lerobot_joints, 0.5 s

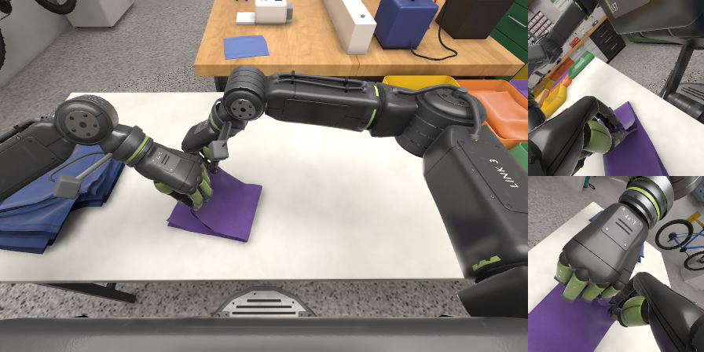R joints 84 11 -86 96 80 -59 7, 405 127 94, -1 -4 -100, 20 98 -4, 0, tips 15 39 125, 21 51 126, 3 51 126, -12 47 122, -28 49 109. L joints 53 61 -51 126 106 -75 -44, 315 150 95, -1 -5 -100, 20 98 -6, 0, tips 16 -42 122, 21 -56 125, 4 -56 124, -12 -51 122, -27 -53 110. Torso joints 351. Base. Head 0 55. Camera 94 2 509, 57 0 -82, 0 -100 0
{"right_j1.pos": 83.7, "right_j2.pos": 11.3, "right_j3.pos": -85.6, "right_j4.pos": 96.4, "right_j5.pos": 80.4, "right_j6.pos": -59.3, "right_j7.pos": 7.1, "right_grip.pos": 0, "right_thumb_x.pos": 15.4, "right_thumb_y.pos": 39.1, "right_thumb_z.pos": 125.3, "right_index_x.pos": 21.4, "right_index_y.pos": 51.2, "right_index_z.pos": 125.9, "right_middle_x.pos": 3.4, "right_middle_y.pos": 51.3, "right_middle_z.pos": 126.0, "right_ring_x.pos": -12.4, "right_ring_y.pos": 47.2, "right_ring_z.pos": 121.8, "right_little_x.pos": -27.5, "right_little_y.pos": 49.2, "right_little_z.pos": 109.3, "left_j1.pos": 52.8, "left_j2.pos": 60.8, "left_j3.pos": -51.1, "left_j4.pos": 125.8, "left_j5.pos": 106.5, "left_j6.pos": -74.8, "left_j7.pos": -44.2, "left_grip.pos": 0, "left_thumb_x.pos": 16.4, "left_thumb_y.pos": -42.1, "left_thumb_z.pos": 122.1, "left_index_x.pos": 21.0, "left_index_y.pos": -55.5, "left_index_z.pos": 124.9, "left_middle_x.pos": 3.9, "left_middle_y.pos": -56.4, "left_middle_z.pos": 124.5, "left_ring_x.pos": -12.4, "left_ring_y.pos": -51.1, "left_ring_z.pos": 121.9, "left_little_x.pos": -27.5, "left_little_y.pos": -53.1, "left_little_z.pos": 109.5, "t1.pos": 351.3, "forward.pos": 0.0, "left.pos": 0.0, "turn_left.pos": 0.0, "pan.pos": -0.1, "tilt.pos": 55.1}

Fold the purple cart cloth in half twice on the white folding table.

{"right_j1.pos": 82.3, "right_j2.pos": 8.6, "right_j3.pos": -86.8, "right_j4.pos": 93.1, "right_j5.pos": 78.9, "right_j6.pos": -58.4, "right_j7.pos": 6.5, "right_grip.pos": 0, "right_thumb_x.pos": 17.4, "right_thumb_y.pos": 60.6, "right_thumb_z.pos": 116.6, "right_index_x.pos": 19.8, "right_index_y.pos": 38.4, "right_index_z.pos": 121.0, "right_middle_x.pos": 4.2, "right_middle_y.pos": 44.6, "right_middle_z.pos": 122.7, "right_ring_x.pos": -12.4, "right_ring_y.pos": 47.4, "right_ring_z.pos": 121.7, "right_little_x.pos": -27.1, "right_little_y.pos": 49.9, "right_little_z.pos": 109.2, "left_j1.pos": 50.2, "left_j2.pos": 62.7, "left_j3.pos": -51.8, "left_j4.pos": 124.5, "left_j5.pos": 106.1, "left_j6.pos": -73.4, "left_j7.pos": -48.4, "left_grip.pos": 0, "left_thumb_x.pos": 17.3, "left_thumb_y.pos": -53.0, "left_thumb_z.pos": 117.8, "left_index_x.pos": 20.9, "left_index_y.pos": -47.6, "left_index_z.pos": 121.4, "left_middle_x.pos": 4.2, "left_middle_y.pos": -52.4, "left_middle_z.pos": 122.7, "left_ring_x.pos": -12.4, "left_ring_y.pos": -51.8, "left_ring_z.pos": 121.8, "left_little_x.pos": -27.6, "left_little_y.pos": -53.0, "left_little_z.pos": 109.5, "t1.pos": 352.1, "forward.pos": -0.1, "left.pos": 0.0, "turn_left.pos": 0.0, "pan.pos": -0.1, "tilt.pos": 55.1}
